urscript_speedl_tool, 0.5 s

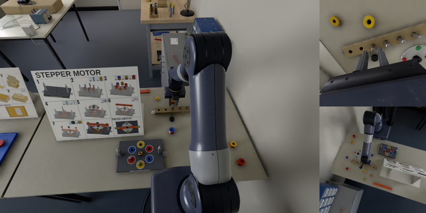R 81 677 534, 0 100 -1, 100 0 7, 28. Base. Head -3 53. Camera 758, 0 80 60, 100 0 0

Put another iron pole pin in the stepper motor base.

speedl(in_tool([0.000, 0.003, 0.061, 0.00, 0.00, 0.00]), a=5)
rq_move(191)
set_base([0.000, 0.000, 0.000])
set_head([0.00, 0.00])
